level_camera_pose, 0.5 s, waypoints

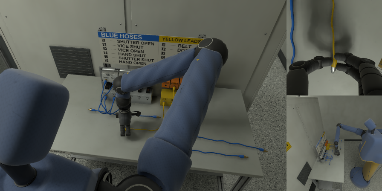R -97 1044 761, 0 100 0, 1 0 -100, 4, tips 0 -15 157, 15 9 160, -15 15 160. Base. Camera 1073, 0 71 71, 100 0 0
R476761440500600500501500400004t500500500i500500500m500500500 B500500500

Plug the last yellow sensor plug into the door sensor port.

R492735454501600501468501405000t500518489i500484490m500484492
